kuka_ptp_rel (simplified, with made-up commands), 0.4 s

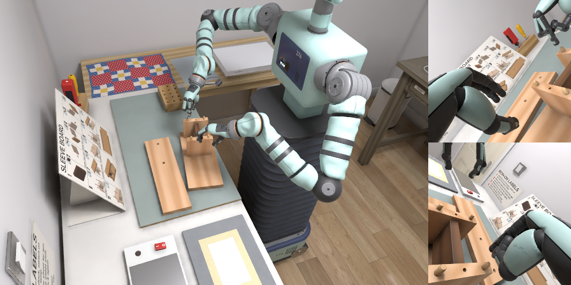R joints 45 64 -65 125 35 -40 66, 417 -105 1019, 19 28 -94, 74 59 33, 0, tips 18 37 68, 14 40 105, 5 36 63. L joints 22 40 -36 131 41 -73 57, 408 81 1042, 26 -25 -93, -83 44 -35, 36, tips 13 -15 105, 18 -64 106, 4 -64 105. Torso joints 372. Base. Camera 721 860 1867, -28 -65 -70, -93 35 5

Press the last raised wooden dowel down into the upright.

R: PTP_REL {A1 -1.26, A2 0.23, A3 -0.30, A4 -2.05, A5 -1.33, A6 3.10, A7 -1.76}
L: GRIP(36.5)
